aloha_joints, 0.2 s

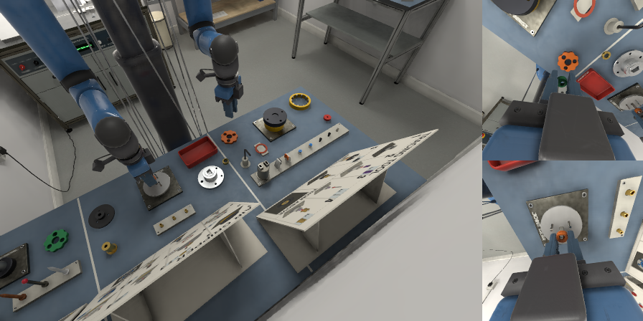R joints -6 -14 114 0 -100 -84, 349 -189 71, 0 0 -100, 100 -1 0, 21. L joints -14 -18 129 0 -111 44, 304 159 131, -1 0 -100, 50 -87 0, 21. Torso joints 820. Base. Camera 832 -121 680, -50 28 -82, 56 83 -5
[-0.248, -0.319, 2.247, 0.000, -1.933, 0.768, 0.22, -0.097, -0.238, 1.992, 0.000, -1.751, -1.462, 0.22, 0.820, 0.000, 0.000, 0.000]

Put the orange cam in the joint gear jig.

[-0.248, -0.320, 2.247, 0.000, -1.933, 0.768, 0.00, -0.099, -0.241, 1.982, 0.000, -1.737, -1.460, 0.00, 0.820, 0.000, 0.000, 0.000]
